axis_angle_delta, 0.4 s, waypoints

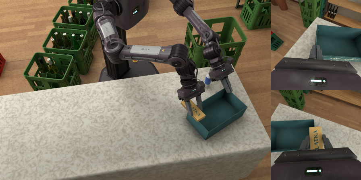R 719 -372 135, 51 -27 -82, -35 -93 8, 45. L 787 -143 86, 72 -27 -64, -36 -93 0, 2. Camera 887 -965 1083, -39 45 -81, 80 60 -5

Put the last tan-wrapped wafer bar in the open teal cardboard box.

right position: 6.0 4.5 -0.5; rotation: -0.66 -0.75 -0.01 0.3; gripper: 3.9
left position: 0.1 0.0 -0.1; rotation: -0.42 0.90 0.12 0.4; gripper: 0.3
